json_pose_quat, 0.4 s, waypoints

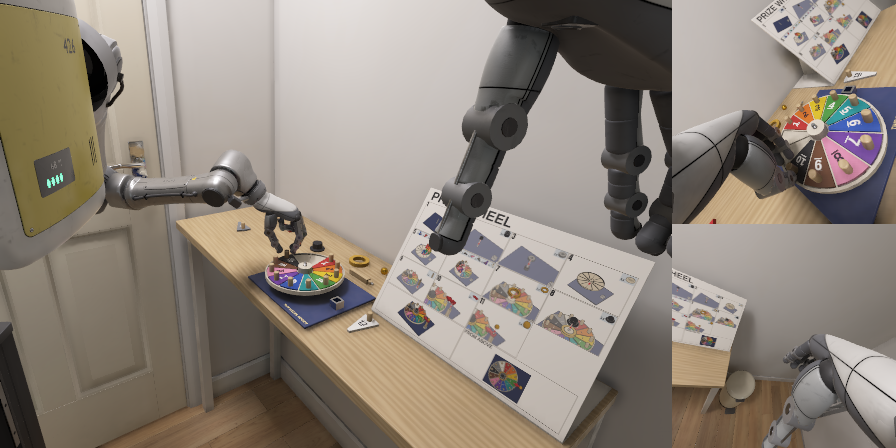R 514 -333 438, 0 0 -100, 100 0 0, 104, tips 9 -10 133, 25 112 135, 7 113 135, -11 113 131. L 405 408 73, 8 5 -100, -100 -2 -8, 16, tips 16 -34 134, 26 -67 136, 7 -66 135, -11 -45 66. Base. Camera 359 -525 519, 17 91 -38, 99 -16 5
{"right": {"position": [0.514, -0.333, 0.438], "rotation": [0.001, -0.707, -0.707, 0.000], "gripper": 0.104, "thumb": [0.009, -0.010, 0.133], "index": [0.025, 0.112, 0.135], "middle": [0.007, 0.113, 0.135], "ring": [-0.011, 0.113, 0.131]}, "left": {"position": [0.405, 0.408, 0.073], "rotation": [0.047, -0.713, 0.700, -0.013], "gripper": 0.016, "thumb": [0.016, -0.034, 0.134], "index": [0.026, -0.067, 0.136], "middle": [0.007, -0.066, 0.135], "ring": [-0.011, -0.045, 0.066]}, "base": [0.000, 0.000, 0.000]}

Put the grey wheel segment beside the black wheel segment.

{"left": {"position": [0.377, 0.472, 0.091], "rotation": [0.045, -0.800, 0.598, -0.010], "thumb": [0.016, -0.035, 0.134], "ring": [-0.011, -0.044, 0.071]}}
